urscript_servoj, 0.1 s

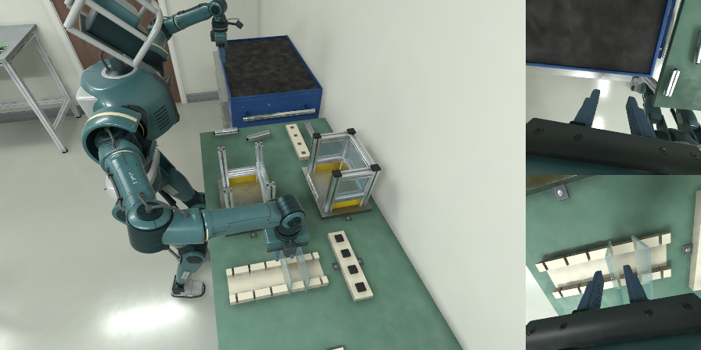R joints 99 67 -111 83 -85 78 -82, 477 -451 96, 0 0 -100, 99 11 0, 32. L joints 85 95 -62 113 99 -111 18, 312 467 260, 1 2 -100, -2 -100 -2, 43. Torso joints 433. Base. Camera 382 -852 857, 6 69 -73, 100 -8 0
servoj([1.7344, 1.1704, -1.9358, 1.4519, -1.4844, 1.3676, -1.4247]) # right
rq_move(180) # right
servoj([1.4761, 1.6571, -1.0755, 1.9671, 1.7223, -1.9353, 0.3211]) # left
rq_move(156) # left
set_torso([0.433])
set_base([0.000, 0.000, 0.0000])

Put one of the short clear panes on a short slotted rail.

servoj([1.7168, 1.1661, -1.9440, 1.4468, -1.4857, 1.3428, -1.4257]) # right
rq_move(157) # right
servoj([1.4767, 1.6571, -1.0750, 1.9667, 1.7228, -1.9361, 0.3210]) # left
set_base([0.000, 0.000, -0.0001])
